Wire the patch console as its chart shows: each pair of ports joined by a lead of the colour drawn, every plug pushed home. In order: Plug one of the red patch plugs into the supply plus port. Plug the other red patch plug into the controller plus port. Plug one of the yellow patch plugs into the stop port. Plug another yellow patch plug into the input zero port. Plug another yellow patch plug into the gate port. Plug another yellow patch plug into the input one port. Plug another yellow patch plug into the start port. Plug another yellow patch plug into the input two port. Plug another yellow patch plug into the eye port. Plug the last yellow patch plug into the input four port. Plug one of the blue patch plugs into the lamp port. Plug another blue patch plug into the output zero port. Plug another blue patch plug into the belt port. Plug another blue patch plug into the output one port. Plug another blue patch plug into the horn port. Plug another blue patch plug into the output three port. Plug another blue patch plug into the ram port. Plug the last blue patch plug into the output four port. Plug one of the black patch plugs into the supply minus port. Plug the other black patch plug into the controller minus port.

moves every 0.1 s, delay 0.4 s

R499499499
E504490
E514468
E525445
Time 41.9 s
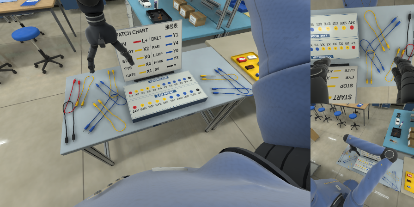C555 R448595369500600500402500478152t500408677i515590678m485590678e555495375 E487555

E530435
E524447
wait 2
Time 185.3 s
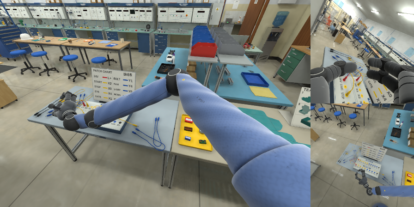C539 R360616398431510572553440560022t500477659i515521660m485521660e524569372 E495538

R502506484504479477500e507471501
R506505483502480477500e505473500
R513504484501481477500e504471499
R520504485500482476500e503472498
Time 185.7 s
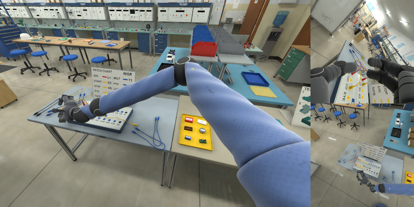C539 R359623393420527553518426565022t500477659i515521660m485521660e532558374 E495538

R526501486499483477500e504474498
R530500486497484478500e502474497
R534498486496486478500e500473496
R537494486495488479500e500475496
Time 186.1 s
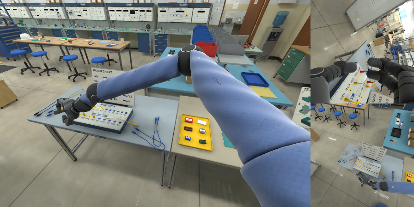C539 R364629385421555529469425559022t500477659i515521660m485521660e535546374 E495538

R539490486494489480500e500477496
R540487487494491481500e499477495
R540485487494492482500e499478495
R538483486493493483500e497480495
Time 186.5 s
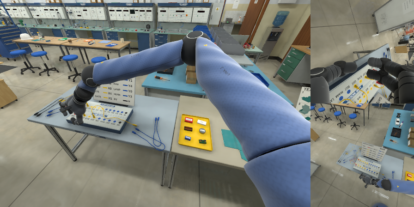C539 R378629379438578510436442551022t500477659i515521660m485521660e537535373 E495538

R535481486493494485500e496482495
R533481486493495486500e496483495
R530481487493496487500e496484495
R526481488493497489500e496486495
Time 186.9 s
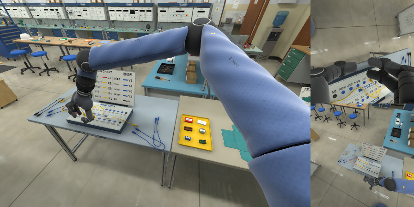C539 R397625373459591496418465545022t500477659i515521660m485521660e539525371 E495538

R522482488494498491500e496489496
R519483489495499492500e496490496
R515486491496499493500e495492497
R511489493497499495500e495495498
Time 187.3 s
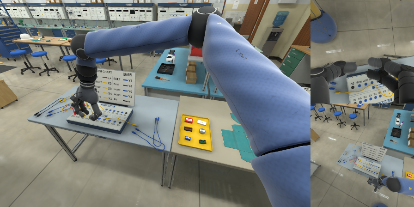C539 R410618368475596486411483542022t500477659i515521660m485521660e540517369 E495538

R506492494497499496500
R503495496
hold
hold
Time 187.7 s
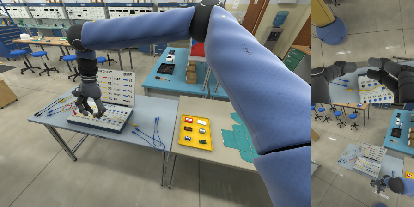C539 R421611364486597478409496541022t500477659i515521660m485521660e540513368 E495538

hold
R500499498
hold
R499499499 B500505497
B499515492
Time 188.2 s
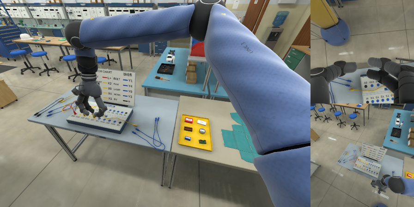C539 R422609363489597476409500541022t500477659i515521660m485521660e540511367 E495538

B499525486
B499535480
B499545475
B499553470
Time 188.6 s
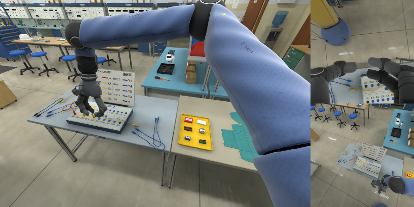C539 R422609363489597476409499541022t500477659i515521660m485521660e539511367 E495538

B499559467
B499563465
B500565464
B500565464
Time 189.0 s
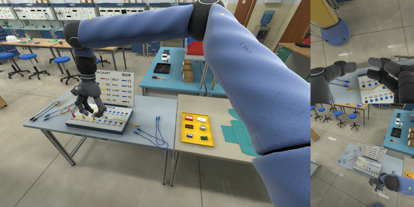C539 R421609363489597476409500541022t500477659i515521660m485521660e539511368 E495538

B499563465
B499559468
B499554471
B499546475
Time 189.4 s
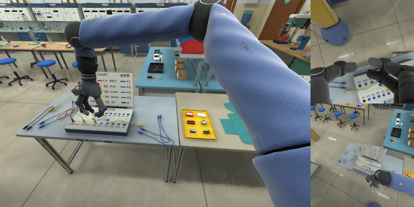C539 R422609363489597476409500541022t500477659i515521660m485521660e539511367 E495538

B499537480
B499526485
B499515491
hold
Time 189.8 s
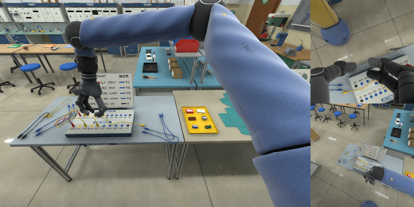C539 R423609363489597476409500541022t500477659i515521660m485521660e540511367 E495538

hold
hold
hold
hold
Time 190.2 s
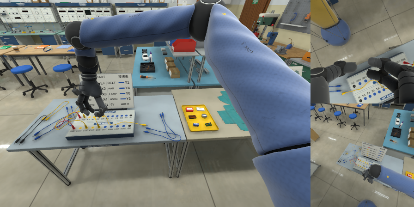C539 R423609363489597476409500541022t500477659i515521660m485521660e541511367 E495538

R502503502501502500500e501494498
R508507507501504499500e506490497
R515513514502507499500e513499501
R522520521503510499500e520510506
